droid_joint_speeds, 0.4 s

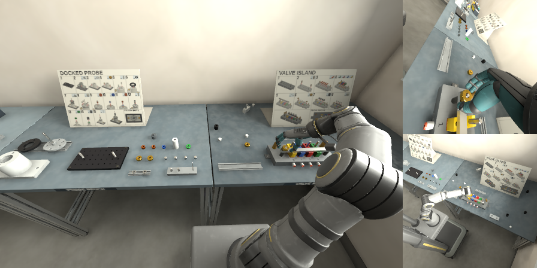R joints 59 22 18 86 30 81 -106, 414 -210 83, 0 -1 -100, 54 84 0, 34, tips 13 16 105, 18 62 106, 4 62 105. Torso joints 425. Base. Camera 22 155 552, 72 -2 -69, -3 -100 0

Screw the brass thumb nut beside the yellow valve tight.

[-0.11, 0.35, 0.14, -0.49, -0.36, 0.53, -0.47, 0.57, 0.000, 0.000, 0.000, 0.000, 0.000, 0.000, 0.000, 0.000, 0.000, 0.000, 0.000, 0.000, 0.000]
